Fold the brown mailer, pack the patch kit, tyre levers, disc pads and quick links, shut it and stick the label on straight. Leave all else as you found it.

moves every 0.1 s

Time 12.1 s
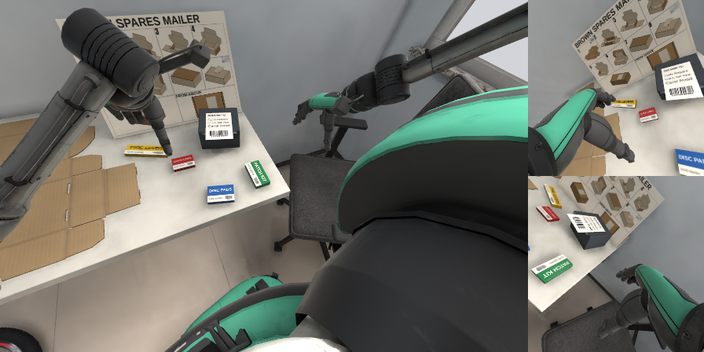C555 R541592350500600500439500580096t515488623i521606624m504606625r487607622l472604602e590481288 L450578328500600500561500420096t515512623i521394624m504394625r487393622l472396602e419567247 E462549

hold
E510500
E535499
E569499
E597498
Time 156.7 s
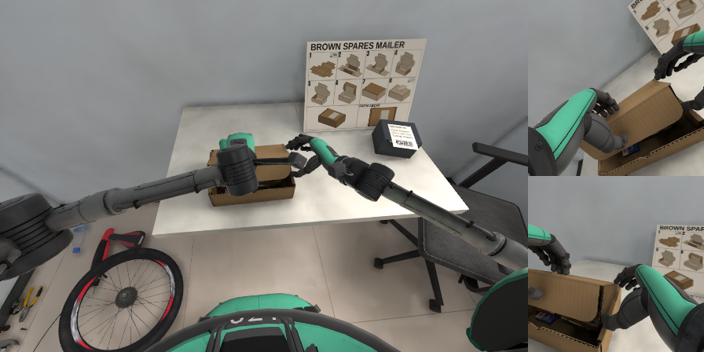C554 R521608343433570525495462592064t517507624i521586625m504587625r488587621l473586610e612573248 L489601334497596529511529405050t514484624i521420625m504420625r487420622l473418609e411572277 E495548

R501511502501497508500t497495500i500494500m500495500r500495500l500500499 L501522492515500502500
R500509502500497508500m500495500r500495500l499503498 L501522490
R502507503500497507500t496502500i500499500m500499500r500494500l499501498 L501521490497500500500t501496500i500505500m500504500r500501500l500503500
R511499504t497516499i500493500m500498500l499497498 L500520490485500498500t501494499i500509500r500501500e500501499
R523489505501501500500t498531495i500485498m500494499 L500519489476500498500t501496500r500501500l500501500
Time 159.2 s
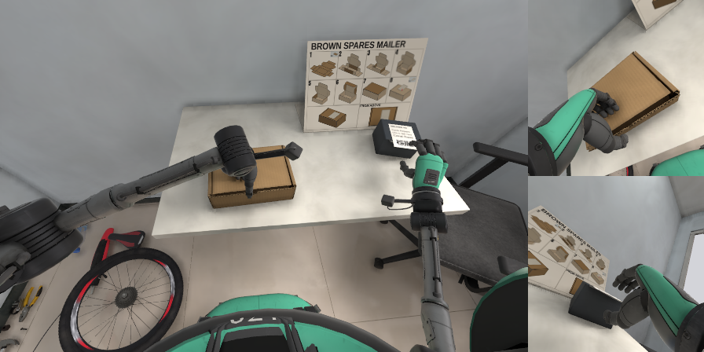C554 R613615353519542589517410539050t515514624i521579626m504580625r488580621l473582609e566604227 L491611324502599486511486402049t515485624i521421626m504421625r487420622l473418609e413574276 E495548

hold
hold
hold
Re509498496
Re516496494
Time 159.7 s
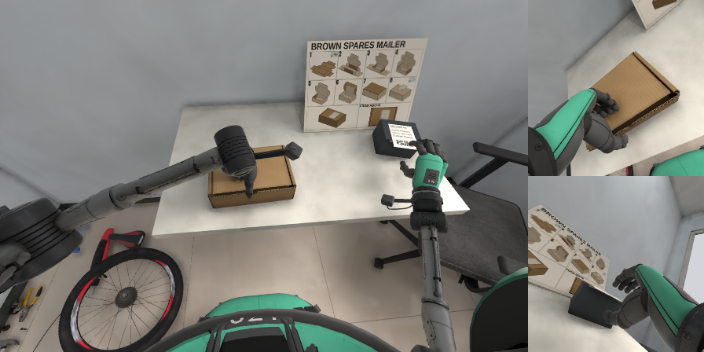C554 R613615353519543588517410540050t515514624i521579626m504580625r488580621l473582609e567603226 L491611324502599486511486402050t515485624i521421626m504420625r487420622l473418609e413574276 E495548

Re518495493
Re517495494 Li501503499
Re518495495
Re518494495
Re518493496
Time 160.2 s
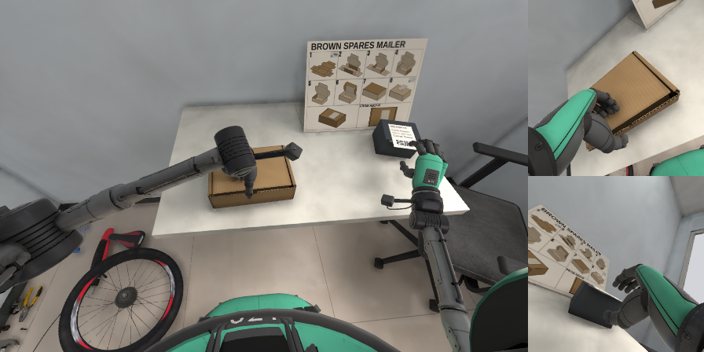C554 R613615353519543588517410540050t515514624i521579626m504580625r488580621l473582609e576601223 L491611324502599486511485402049t515485624i522423625m504420625r487420622l473418609e413574276 E495548

Re519492496 Li500501500
Re520492497 Lm500501501
Re521491498 Li500500501
Re522489498
Re524487500 Li499499501
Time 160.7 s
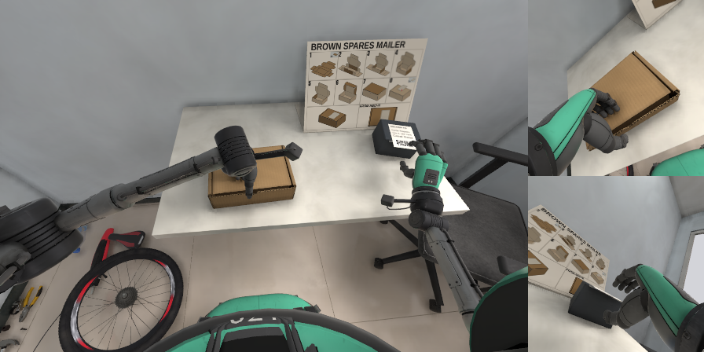C554 R613615353519542589517410540050t515514624i521579626m504580625r488580621l473582609e587596221 L490611324502599486511485402049t515485624i522423625m504420625r487420622l473418609e413574276 E495548

Re526485501 Li499498500
Re528483503
R501500502t500504500i500497500m500497500r500498500l500497500e528482506 L499502499t500497500i500504500m500503500r500503500l500503500
R502500510t500506500i500495500m500495500r500495500l500495500e518489513 L498492500499502500500t500492500i500509500m500509500r500509500l500509500
R504501519i500495500m500495500l500495500e506498520 L496482503500507500500t500488500i500511500m500512500r500512500l500511500
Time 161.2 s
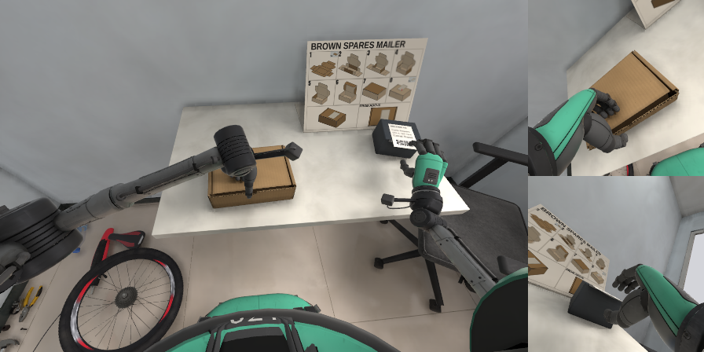C554 R613615355519543588517410540044t515518624i521576626m504577625r488578621l473579609e599588224 L490610323502599485510485402042t515482624i521426626m504425626r487424622l473422609e413574276 E495548

R504500523t500504500i500494500m500495500r500495500l500495500e499502524 L492480510502520499500t501493499i500503499m500502499r500506500l500506500
R504500522t500504500i500494500m500495500r500496500l500495500e498502522 L488488516503532498500t502484497i500507498m500504499r500504500l500504500
R503499514t500504500i500494500m500495500r500496500l500495500e499501514 L485495519503537497500t500500501i500502500m500503500
R501500505500501499500t500504500i500494500m500495500r500496500l500495500e500501505 L484498520503538497500t499501502
Rt500504500i500494500m500495500r500496500l500495500 L484498520504539497500t500496500i500503500m500502500
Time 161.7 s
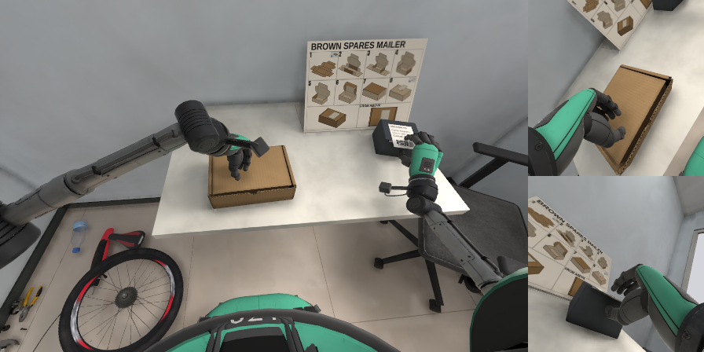C554 R616615363520542588517410539029t515524624i521567626m504569625r488571621l473571609e599589232 L485605331498599489458489410024t515473624i521434625m504433625r487433622l473431609e401567273 E495548

R500500499500500500500t500504500i500494500m500495500r500496500l500495500 L484498520505539496500t500501500i500499500m500500501
Rt500505500i500494500m500495500r500496500l500495500 L484499520504538496500t500502500m500499500
Rt500505500i500494500m500495500r500496500l500495500 L484500520504538497500i500498501
Rt500505500i500494500m500495500r500496500l500495500 L484500521504538497500
R500499500t500505500i500494500m500495500r500496500l500495500 L485500519504536497500
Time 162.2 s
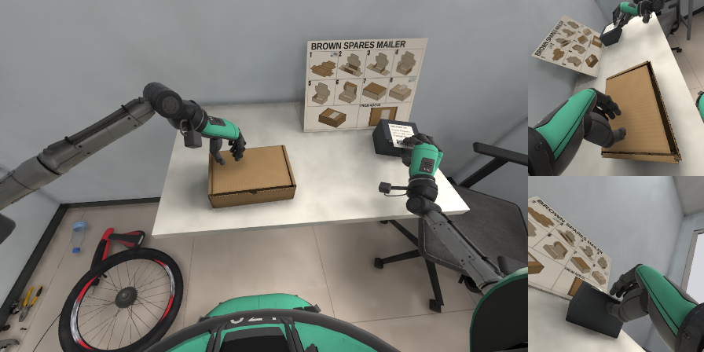C554 R616615363520542588517410539014t515531625i521558626m504561625r488564621l472563609e600589232 L476604342498600497409497458025t515473624i521433626m504433625r487433622l473431609e398562274 E495548

R500492501t500505500i500496500m500495500r500496500l500495500 L491499511503523497500
R500484502t500505500i500499499m500495500r500496500l500495500 L496499504502509499500m500501500
R501478504t500505500m500495500r500496500l500495500
R501476505t500505500m500495500r500496500l500495500
R501473507t500505500m500496500r500496500 L500500500500500500500
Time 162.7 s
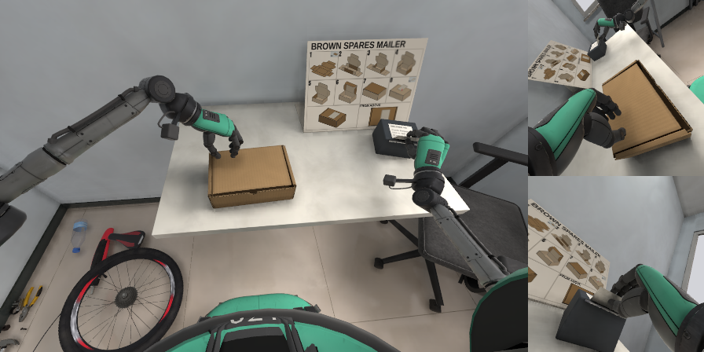C554 R616607365520543588517410540003t515537625i521555625m504554626r488558621l472555609e599589231 L474604345500600500402500478025t515473624i521433626m504433625r487433622l473431609e400562276 E495548

R500471507t500503499m500499499r500494500l500497500 L500500500
R497471502501500500500t501512495i500494498m500496497r500492500l500497500
R490472496501499500500t502520491i499489496m500495497
R473481489501498500500t503525488i499486494m500493496
R457490484501497500500e472516482
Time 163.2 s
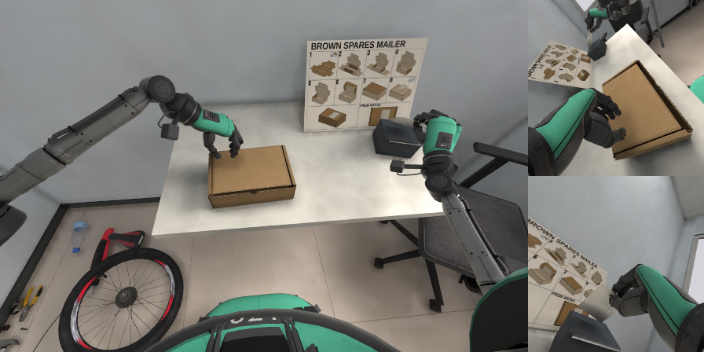C554 R611593365518542589517409539000t515543623i521554625m504552625r488549621l472550609e592594228 L474604345500600500402500478025t515473624i521433626m504434625r487433622l473431609e400562276 E495548

R446497481500496500500m501492496e470514479
R442498482500495500500i499486494e470511480
R440500482501494500500e472509481
R441501481501495500500e476506481
R442501481501495500500e479503482
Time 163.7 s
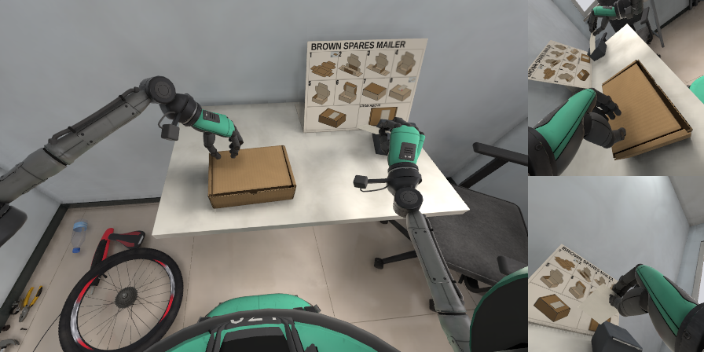C554 R581593355511541590513409540000t516543623i520554625m505552625r488549621l472550609e576600218 L474604345500600500402500478025t515473624i521433626m504434625r487433622l473431609e401562276 E495548

R442499482501494500500e487500484
R441500482501494499500e490499486
R441500481500495499500e496498489
R441500482500495500500t502522490e499498493
R442501482501494500500e498499496
